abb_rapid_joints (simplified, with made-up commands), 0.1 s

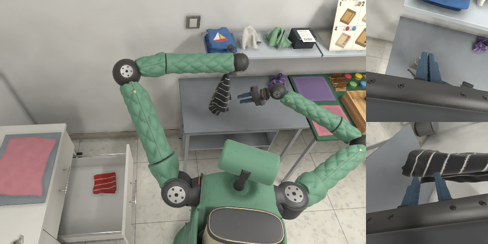R joints 87 55 -76 121 -66 46 -113, 674 -61 980, 11 84 -53, 7 52 85, 30. L joints 137 32 -105 114 88 -84 -91, 705 45 1174, 66 12 -74, 17 -98 -1, 2. Torso joints 456. Base. Camera -408 204 2120, 61 3 -79, 10 -99 3
T_ROB_R: MoveAbsJ [87.0,55.3,-75.5,120.9,-65.8,45.7,-113.1], v10, fine, tool0;
T_ROB_R: g_MoveTo 30.0;
T_ROB_L: MoveAbsJ [137.3,31.8,-105.4,114.4,87.7,-83.6,-90.5], v10, fine, tool0;
T_ROB_L: g_MoveTo 1.7;
Set_torso [455.5];
Set_base [0.0,0.0,0.0];

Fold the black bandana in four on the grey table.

T_ROB_R: MoveAbsJ [88.1,57.0,-76.0,120.9,-63.0,46.3,-111.2], v150, fine, tool0;
T_ROB_L: MoveAbsJ [137.7,31.8,-105.9,114.4,88.0,-83.2,-90.6], v20, fine, tool0;
T_ROB_L: g_MoveTo 0.2;
Set_base [0.0,-0.1,0.0];
